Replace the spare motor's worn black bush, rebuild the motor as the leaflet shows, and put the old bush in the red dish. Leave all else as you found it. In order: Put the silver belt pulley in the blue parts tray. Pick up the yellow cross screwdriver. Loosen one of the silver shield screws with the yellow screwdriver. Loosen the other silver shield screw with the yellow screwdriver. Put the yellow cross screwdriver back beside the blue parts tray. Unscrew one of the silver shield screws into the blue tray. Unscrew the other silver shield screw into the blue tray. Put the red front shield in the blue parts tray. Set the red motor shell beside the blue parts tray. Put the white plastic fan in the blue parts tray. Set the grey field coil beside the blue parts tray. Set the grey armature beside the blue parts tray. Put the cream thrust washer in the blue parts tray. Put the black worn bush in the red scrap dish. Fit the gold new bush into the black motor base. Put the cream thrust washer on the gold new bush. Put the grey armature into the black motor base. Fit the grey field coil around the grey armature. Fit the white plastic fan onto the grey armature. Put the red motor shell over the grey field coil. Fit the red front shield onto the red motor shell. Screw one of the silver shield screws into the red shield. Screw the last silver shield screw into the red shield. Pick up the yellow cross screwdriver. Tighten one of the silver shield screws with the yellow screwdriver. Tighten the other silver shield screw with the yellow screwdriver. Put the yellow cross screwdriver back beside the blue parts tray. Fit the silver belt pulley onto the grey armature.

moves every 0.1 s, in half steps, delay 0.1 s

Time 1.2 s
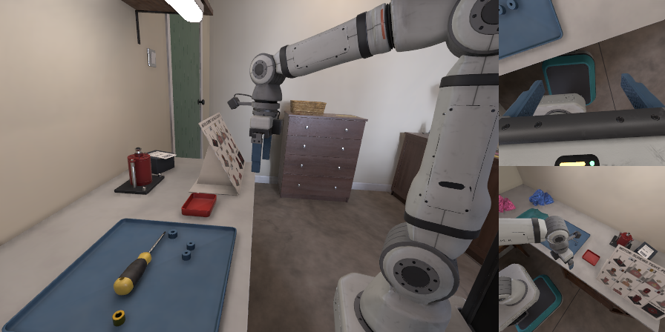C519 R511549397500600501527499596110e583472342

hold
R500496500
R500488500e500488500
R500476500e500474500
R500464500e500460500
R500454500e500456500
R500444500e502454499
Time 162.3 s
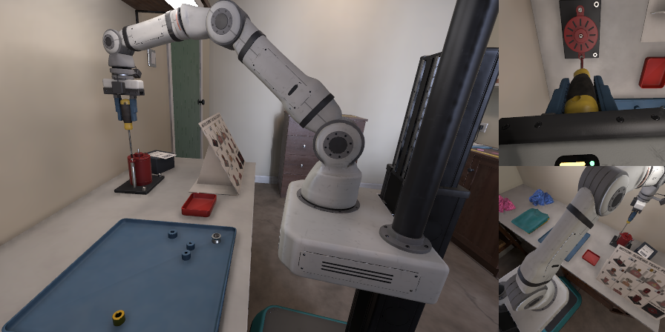C519 R397532448501600501600499500033e485463418

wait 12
R500500500
R500502500
R500504500
R500506500
R500506502
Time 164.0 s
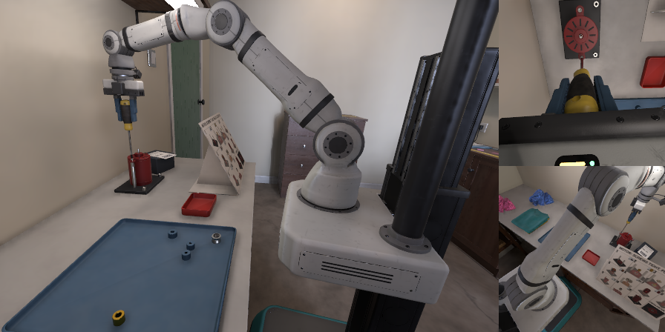C519 R397533448501600501600499501033e484463419

R500504500
R500506500
hold
hold
hold
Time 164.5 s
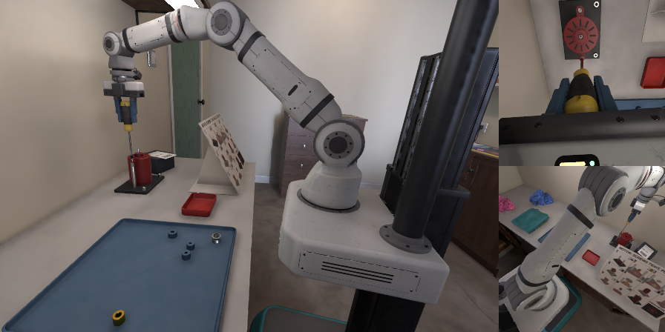C519 R397534448501600501600499501033e484463419

hold
hold
hold
R500506500
R500508500
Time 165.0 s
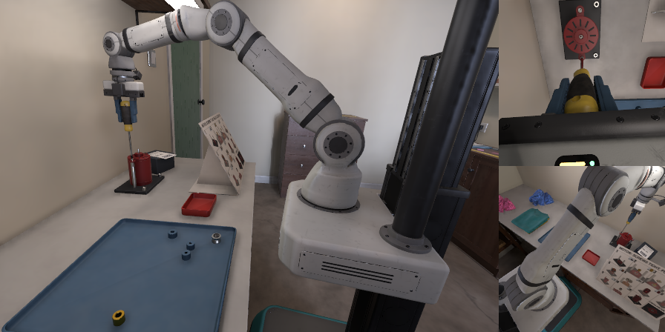C519 R397534448501600501600499501033e484463419

hold
R500508500500490500500
R500510500500468500500
R500510500500450500500
R502508500500442500500
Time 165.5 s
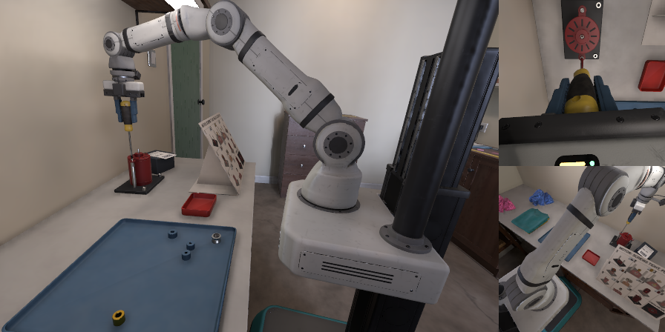C519 R398534448500600501599499514033e484463419

R502508500500442500500
R502510500500442500500
R498510500500442498500
R498510500500442498500
R498510500500442498500
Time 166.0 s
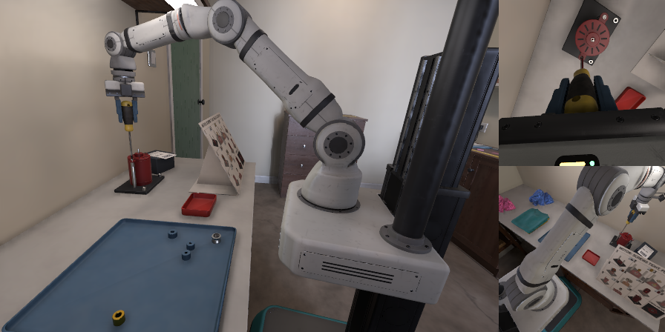C519 R398534448500600501580499560033e485462418

R502510500500442500500
R498510500500442498500
R498510500500444498500
R498510500500444498500
R502510500500442500500
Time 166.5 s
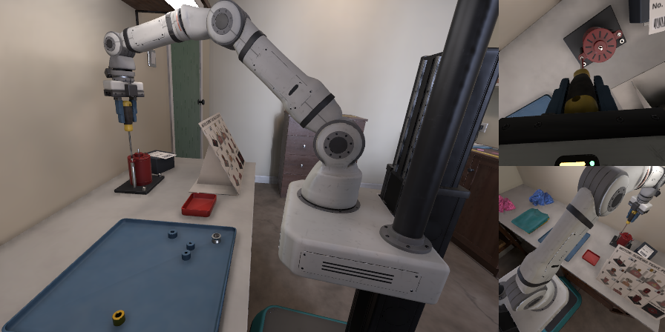C519 R398533449500600501541499591033e484463419

R502508500500442500500
R502510500500442500500
R498510500500442498500
R498510500500442498500
R498510500500442498500
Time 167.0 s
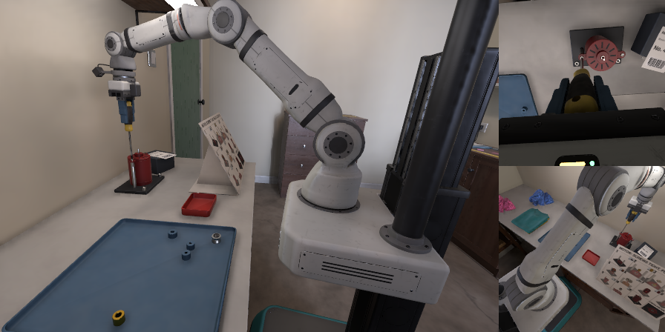C519 R398533449499600501492499600033e485463419

R500510500500442500500
R500510500500442500500
R502510500500442500500
R498510500500442498500
R498510500500442498500
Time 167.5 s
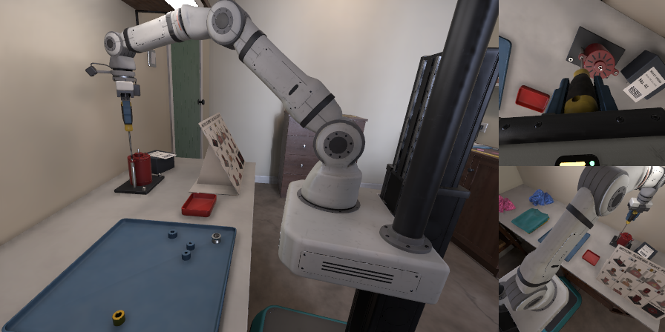C519 R398533449498600501445499583033e485462419

R498510500500442498500
R500510500500442500500
R500510500500442500500
R500510500500442500500
R500510500500442500500
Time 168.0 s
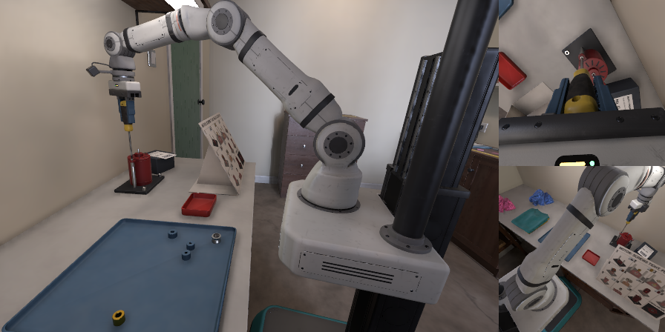C519 R397533449499600500412499547033e484463419

R500510500500442500500
R500508500500442500500
R498510500500442498500
R500504500500458500500
R500498500500482500500
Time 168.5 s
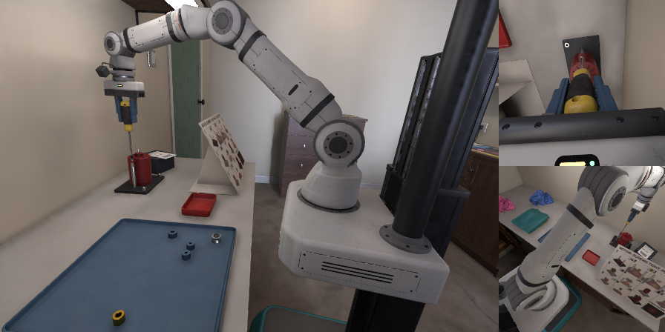C519 R397533449499600500400499499033e484463419

R500498500500502500500
R500498500500508500500
R502496500500508500500
R502494500
R500494500
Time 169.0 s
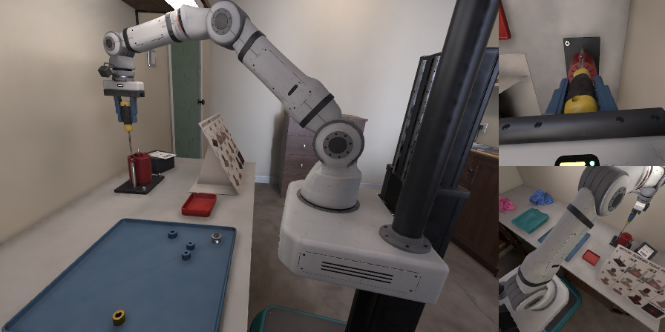C519 R397533449499600500400499500033e485462419

R500494500
hold
hold
hold
hold
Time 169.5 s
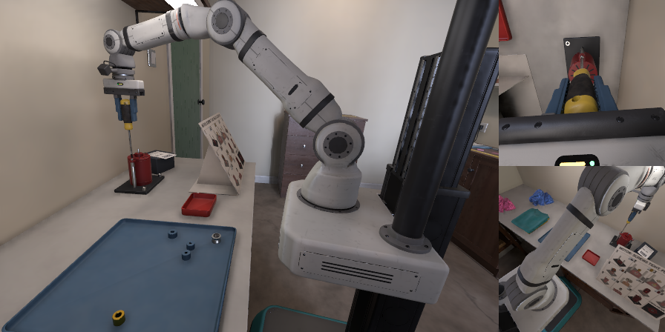C519 R397532449499600500400499500033e485462418

R500492502
R503484504
R508484511500506500500
R516490520498512500500
R523496526498518500500
R527496528500522500500
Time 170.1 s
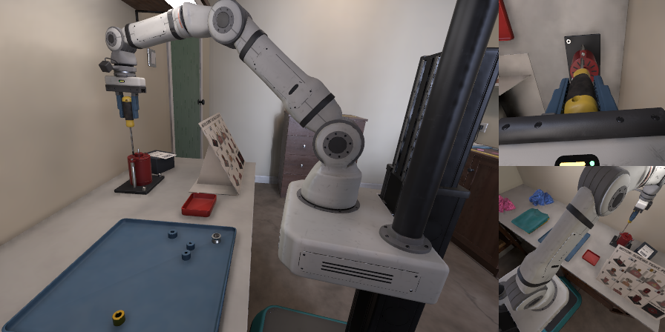C519 R399530452499600499400499505033e487461420

R529496527502524500500
R528496534500524500500
R522496535500522500500
R516496534500522500500
R505498532500522498500
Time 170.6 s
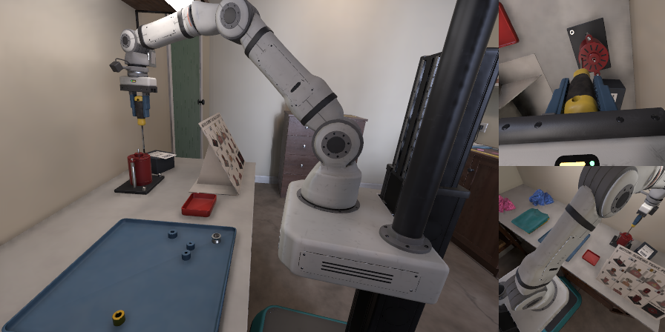C519 R406529460499600500403499525033e491458423

R497500531500522498500
R489504532500522500500
R481504532500524500500
R475502531500524500500
R475502531500522500500
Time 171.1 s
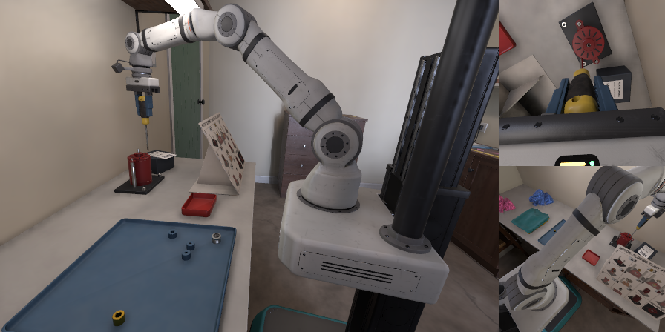C519 R404529468500600499410500545033e486466428

R480502528500518502500
R486500525500516502500
R487502517502512500500
R490504510502510500500
R494508503
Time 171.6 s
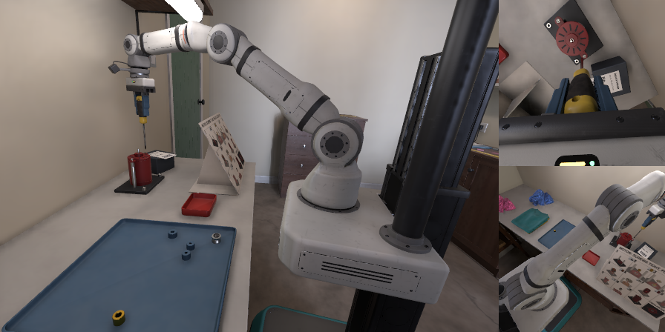C519 R399530474499600500418500557033e482473432

R498508502
R500506500
hold
hold
hold
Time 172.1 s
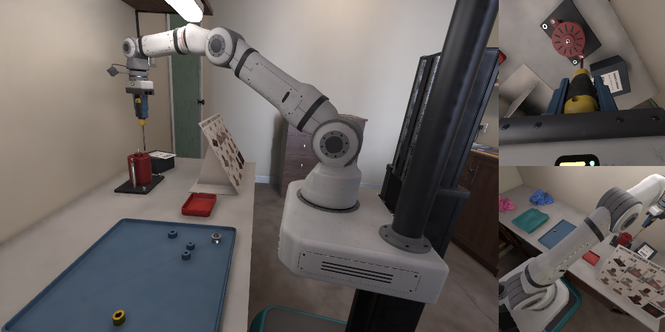C519 R399532475499600500419499558033e481474432

hold
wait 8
R502496500
hold
hold
R500500500
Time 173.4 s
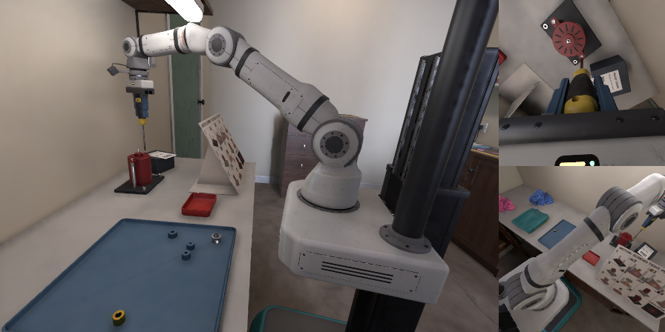C519 R399531475499600500419499558033e482473432

hold
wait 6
R500502500
hold
R502504500
R502502500
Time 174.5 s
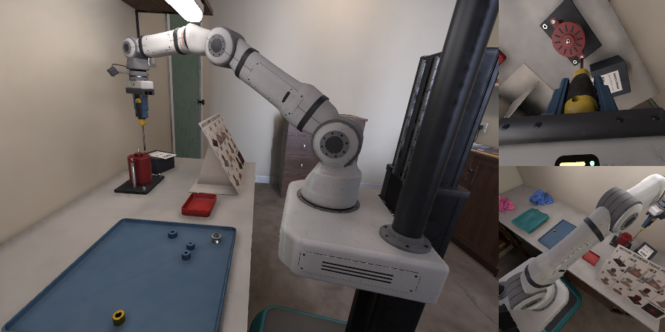C519 R399532475499600500419499558033e482473432

R502502500
R500502500
R500504500
R500504500
R500504500
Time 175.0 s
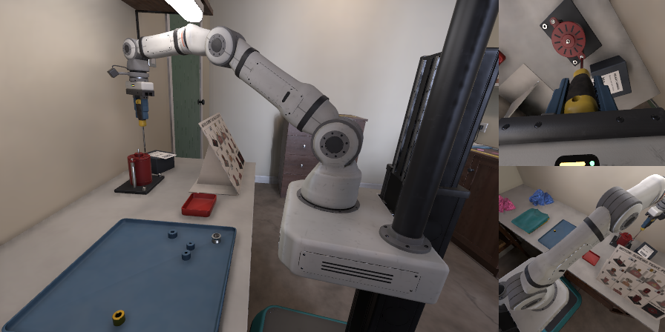C519 R399533475499600500419499558033e482473432

R500502500
R500502500
R502502500
R502502500
R500504500
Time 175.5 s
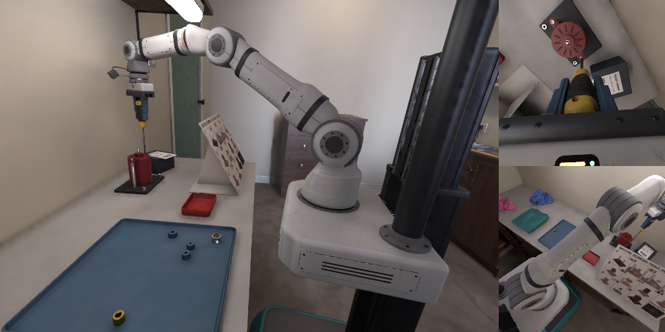C519 R399534474499600500419499558033e482473432

hold
R498504502500500498500
hold
hold
hold
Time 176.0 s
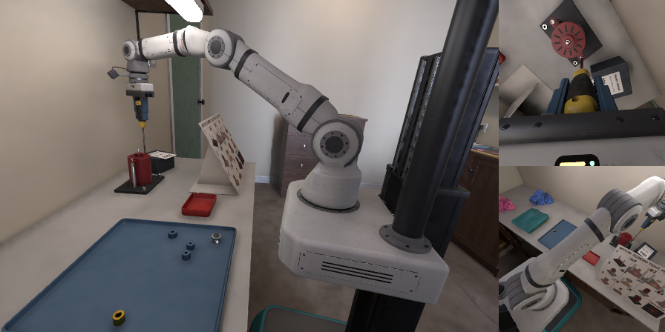C519 R398534475499600500419500558033e481475432

R500498500500500500500
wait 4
R500500500
R500502500
R502504500
R500506500
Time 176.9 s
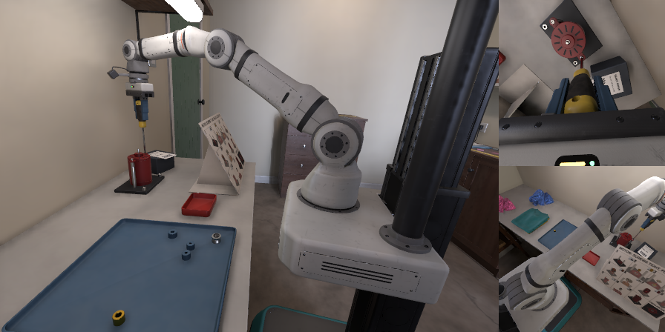C519 R398534475499600500419500558033e481475432

hold
hold
R500504502
hold
hold
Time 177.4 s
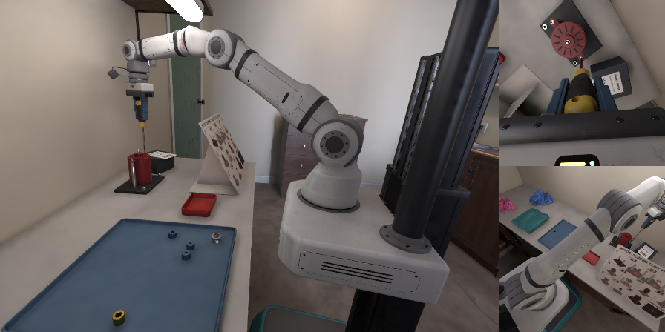C519 R398534475499600499419500558033e481475432

hold
R500504500
hold
hold
R500506498
hold
R500504498
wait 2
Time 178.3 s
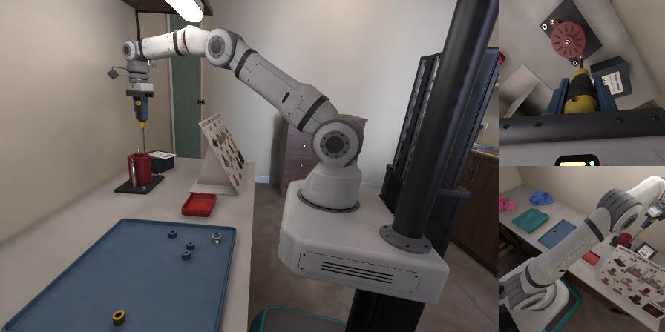C519 R398534475499600500419500558033e481474432

R500504500
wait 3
R502506500
hold
R502504500
R500504500
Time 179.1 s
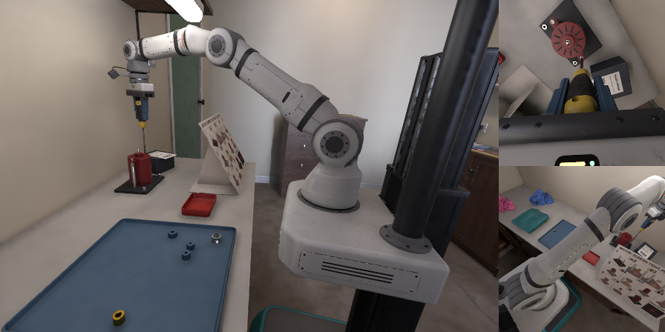C519 R399534475499600500419499558033e481474432

hold
hold
R500504500
hold
R498504502
hold
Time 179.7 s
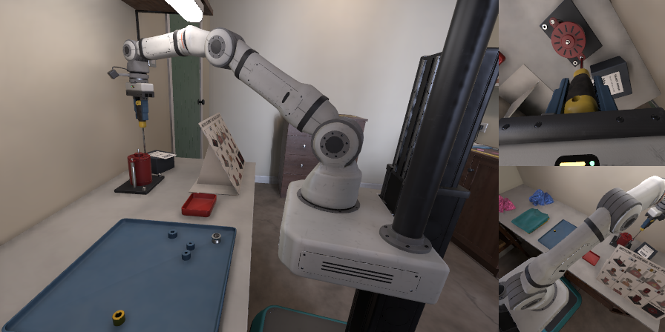C519 R398534475499600500419500558033e481475432

hold
R500504500
hold
hold
hold
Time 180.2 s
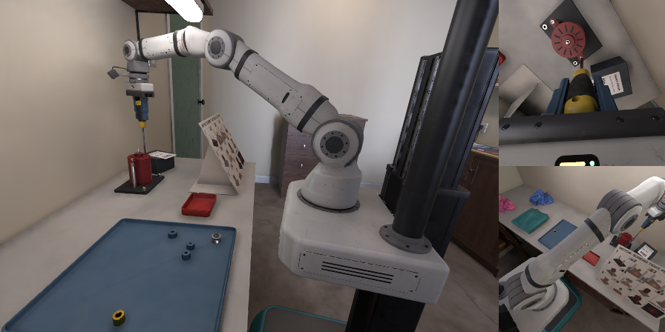C519 R398534475499600499419500558033e481475432

R500506500
hold
R500504500
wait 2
R500498500
R500496500
R500494500
R500494500
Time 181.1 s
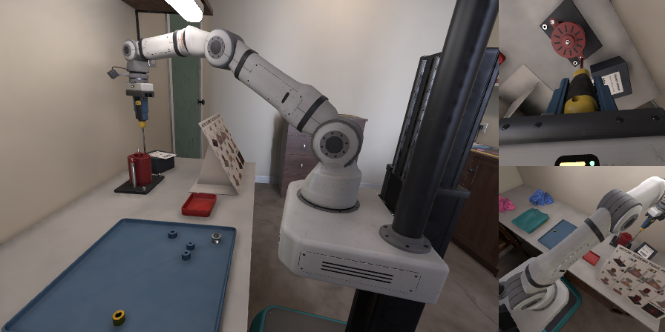C519 R398534475500600499419500558033e481475432

R502494500500500502500
hold
hold
hold
hold
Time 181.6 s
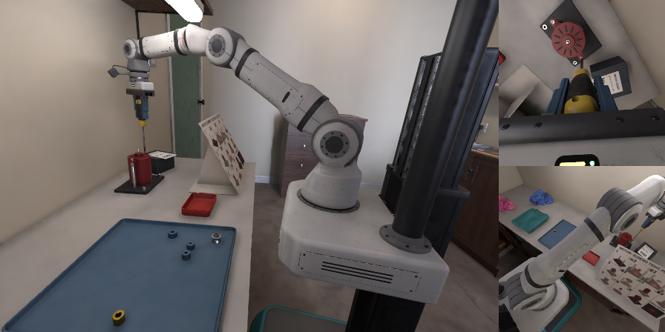C519 R399533475499600500419499558033e482474432

hold
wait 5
R502500500
hold
R502498498
R502498498
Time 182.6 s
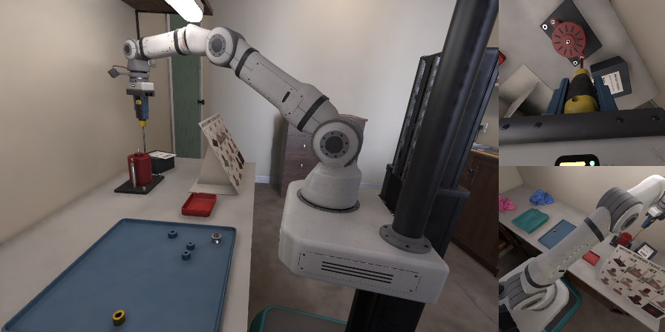C519 R399533475499600500419499558033e482473432

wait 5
R500498500
R500496500
R502492500
R502492500
R502494500
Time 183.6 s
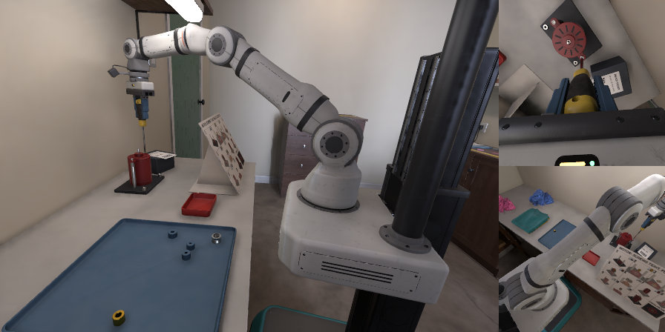C519 R399532474499600500419499558033e482473432

hold
R500498500
hold
R500498500500520500500
R502500498500554500500
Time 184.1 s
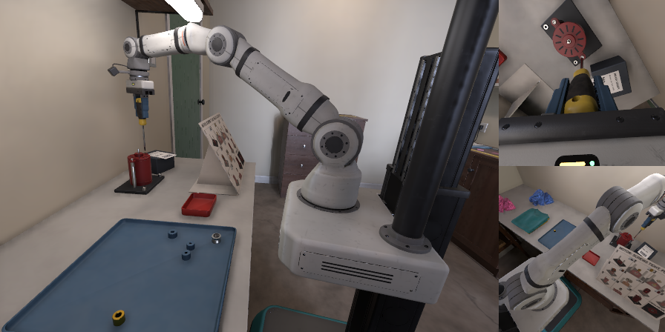C519 R399532474499600500421499562033e482473432

R502500498500580500500
R500498498500588500500
R496498501500590498500
R499500504498590498500
R502500502498592500500
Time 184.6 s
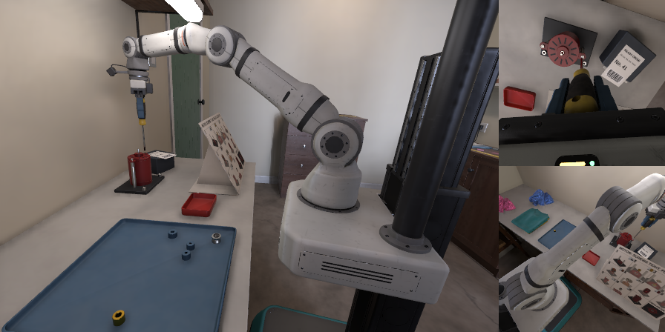C519 R399532474500600500484500599033e481474432

R502498502500592500500
R502496500500592500500
R500500498500590500500
R500498500500590500500
R502498498500590500500
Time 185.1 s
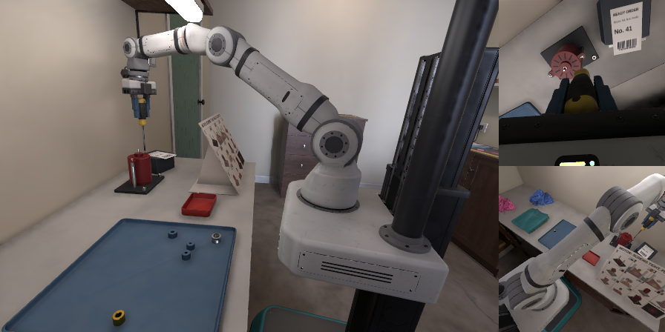C519 R399532473500600500560500580033e482473432

R498500500500592498500
R500500500500592498500
R502498500500592500500
R504498499500590502500
R502496500500590500500
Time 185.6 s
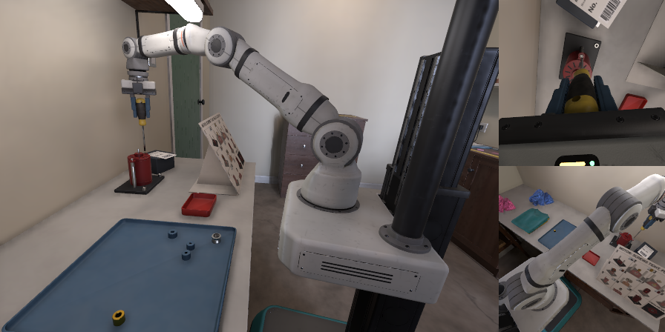C519 R399532473500600500599500512033e482473432

R502500500500592500500
R500500500500592500500
R502498500500592500500
R502498500500572500500
R500500500500538500500
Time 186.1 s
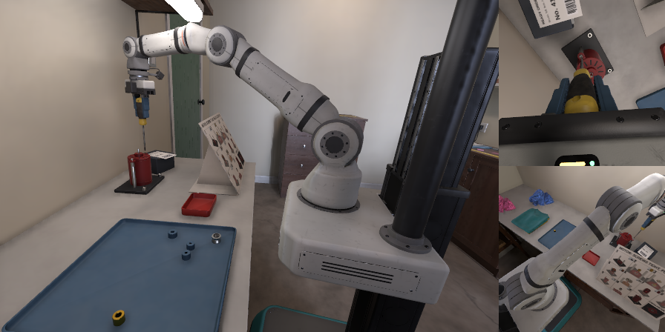C519 R398532473501600500580499440033e482473432

hold
hold
hold
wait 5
R500500502
hold
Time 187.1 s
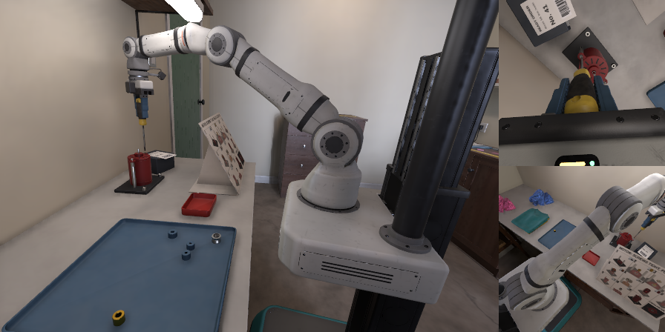C519 R398532473501600500577499437033e482473432

hold
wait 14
R502502498
R502504498
R500506498
R500504500
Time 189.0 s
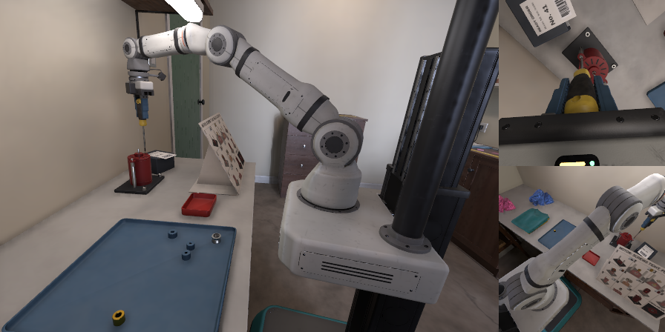C519 R398533473501600500577499437033e482473432

R500506500
R500504500
R500506500
hold
R500506502
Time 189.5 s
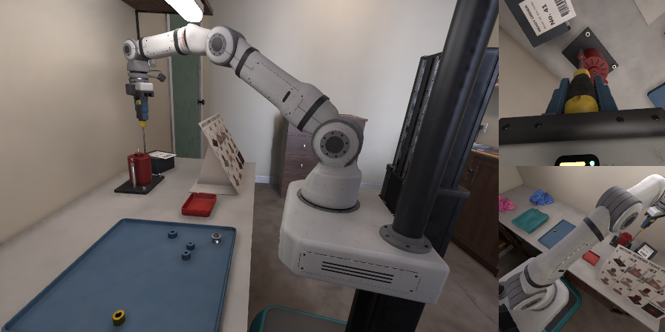C519 R398534473500600500577500437033e482473432

hold
hold
R500500500
hold
hold
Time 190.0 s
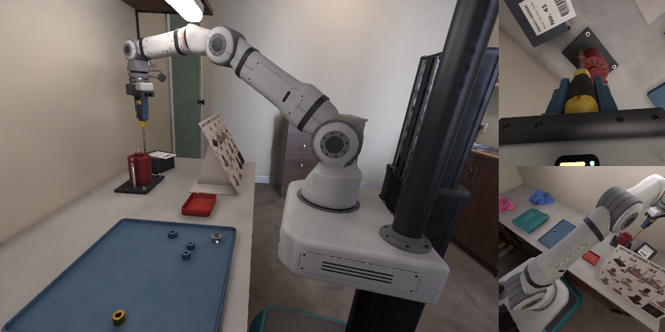C519 R398534473501600500577499437033e482473432

R500500500
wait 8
R500502500
hold
R500504500500496500500
R500504500500490500500
R500504500500484500500
R500504500500482500500
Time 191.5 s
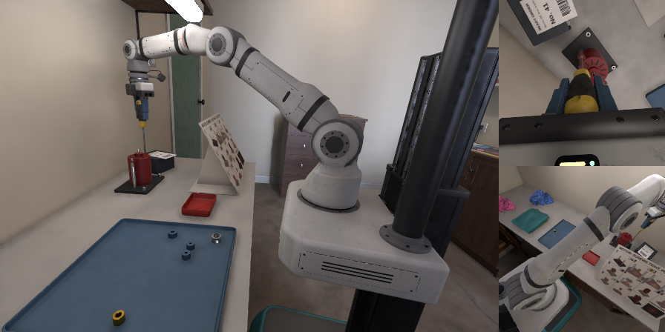C519 R398534473500600500581500441033e482473432

R500504500500482500500
R500504500500482500500
R500504500500482500500
R500504500500482500500
R500504500500482500500
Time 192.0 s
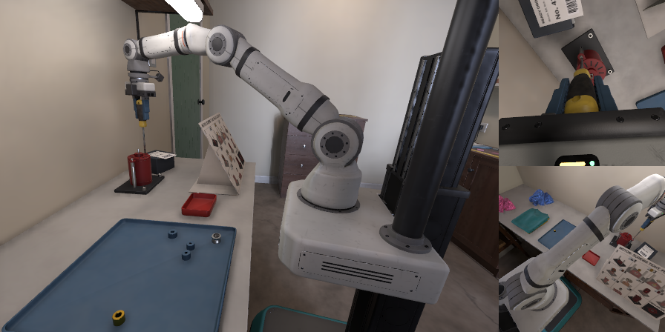C519 R398534473500600500589500454033e482473432

R502504500500482500500
R502504500500482500500
R502504500500484500500
R498504500500484498500
R498504500500482498500
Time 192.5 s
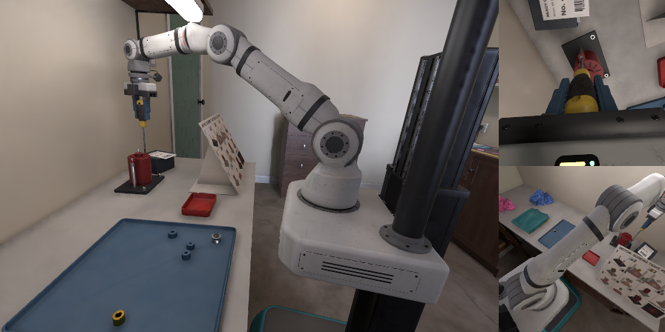C519 R399534473500600500595500468033e482473432

R498504500500482498500
R500504500500482500500
R500504500500482500500
R500504500500482500500
R500504500500482500500
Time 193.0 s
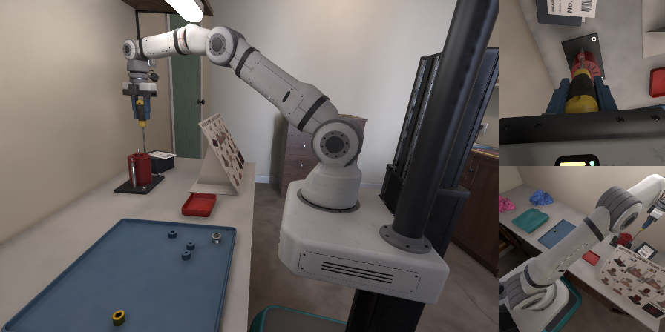C519 R399534473500600500599500483033e482473432

R500504500500482500500
R500504500500482500500
R500504500500482500500
R502504500500482500500
R502504500500482500500
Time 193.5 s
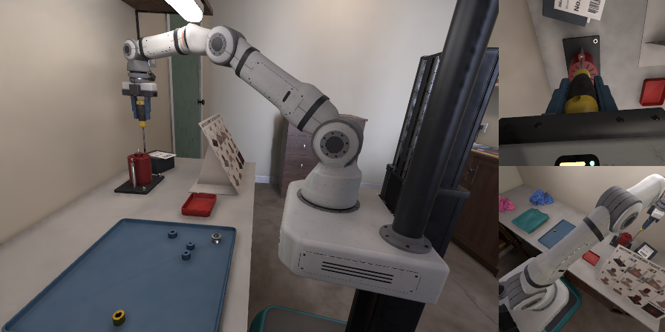C519 R399534473500600500600500498033e482473431

R502504500500484500500
R498504500500484498500
R498504500500482498500
R502504500500482500500
R504504499500482502500
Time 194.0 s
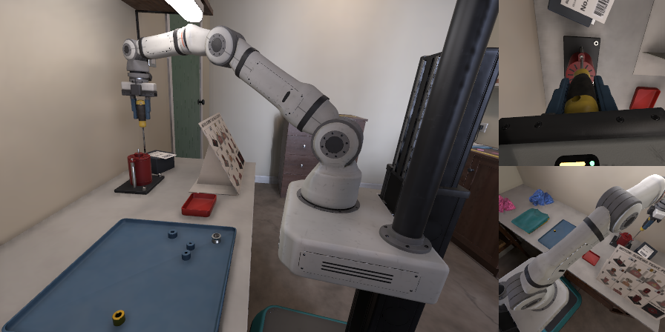C519 R399534473500600501599500513033e482473431

R500504500500482500500
R498504500500482498500
R498504500500482498500
R500504500500482500500
R500504500500482500500
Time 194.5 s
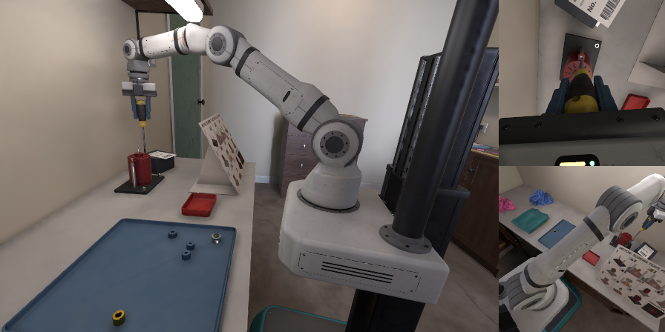C519 R399534473500600501596500528033e482473431

R500504500500482500500
R500504500500482500500
R502504500500482500500
R502504500500482500500
R500502498500482498500
